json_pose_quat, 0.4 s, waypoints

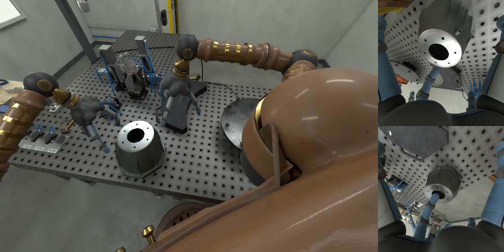R 551 -264 343, 17 23 -96, -68 73 6, 195, tips 0 -141 159, 139 0 161, 0 139 161, -20 0 179. L 638 16 293, -18 -38 -91, 38 82 -42, 141, tips 0 141 159, 140 0 161, 0 -20 179, -140 0 161. Camera 97 -45 847, 48 -34 -81, -58 -81 0
{"right": {"position": [0.551, -0.264, 0.343], "rotation": [0.122, -0.360, 0.922, 0.078], "gripper": 0.195, "thumb": [0.000, -0.141, 0.159], "index": [0.139, 0.000, 0.161], "middle": [0.000, 0.139, 0.161], "ring": [-0.020, 0.000, 0.179]}, "left": {"position": [0.638, 0.016, 0.293], "rotation": [0.048, -0.211, -0.953, 0.211], "gripper": 0.141, "thumb": [0.000, 0.141, 0.159], "index": [0.140, 0.000, 0.161], "middle": [0.000, -0.020, 0.179], "ring": [-0.140, 0.000, 0.161]}}

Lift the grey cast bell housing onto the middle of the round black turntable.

{"right": {"position": [0.566, -0.182, 0.304], "rotation": [0.156, -0.447, 0.875, 0.100]}, "left": {"position": [0.635, 0.013, 0.278], "thumb": [0.000, 0.140, 0.159], "middle": [0.000, -0.019, 0.179]}}
